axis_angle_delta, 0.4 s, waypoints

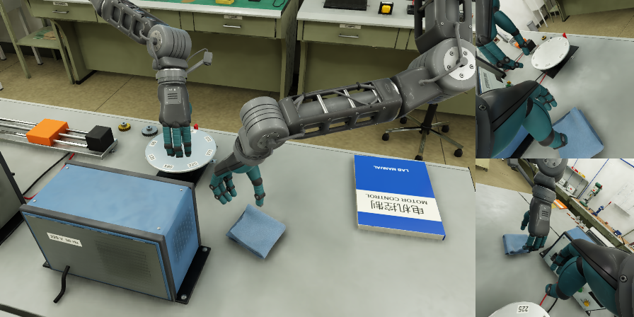R 381 -177 168, 0 0 -100, 92 39 0, 29, tips 15 25 124, 21 69 125, 4 69 125, -12 69 121. L 433 -22 100, 7 23 -97, 30 92 24, 60, tips 15 -9 124, 21 -84 125, 4 -84 125, -12 -85 121. Base. Camera 1004 160 680, -74 -25 -62, -31 95 -2

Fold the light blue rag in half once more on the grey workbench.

right position: 0.0 0.0 0.0; gripper: 2.9; thumb: 0.0 0.0 0.0; index: 0.0 0.0 0.0; middle: 0.0 0.0 0.0; ring: 0.0 0.0 0.0
left position: 0.7 2.4 4.2; rotation: -0.95 0.32 0.01 12.2; gripper: 5.9; thumb: 0.0 0.0 0.0; index: 0.0 0.0 0.1; middle: 0.1 -0.1 0.0; ring: 0.0 0.1 0.0
base: 0.0 0.0 0.0
